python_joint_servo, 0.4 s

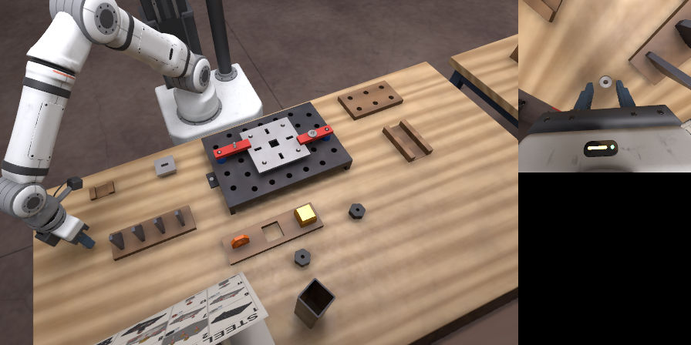R joints 45 32 92 0 56 -1, 461 -407 809, 0 0 -100, 70 71 0, 42. Torso joints 318. Base. Camera 909 -76 1522, -53 17 -83, 38 92 -5
arm.servo_j([0.793, 0.560, 1.603, 0.002, 0.984, -0.019])
arm.gripper.move(0.042)
torso.move(0.318)
base.move(0.000, 0.000, 0.000)

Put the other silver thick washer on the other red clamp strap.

arm.servo_j([0.791, 0.561, 1.609, 0.001, 0.974, -0.017])
